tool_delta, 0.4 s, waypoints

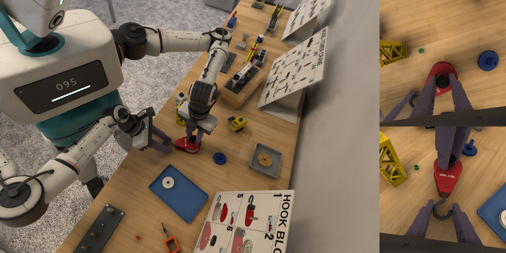R -33 706 378, 60 80 5, 8 0 -100, 42. L 67 664 388, 0 100 0, 83 0 -55, 29. Base. Camera 725, 6 83 56, 100 -8 0

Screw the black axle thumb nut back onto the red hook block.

R500500500500500500492 L500500504500500500496 B500500500
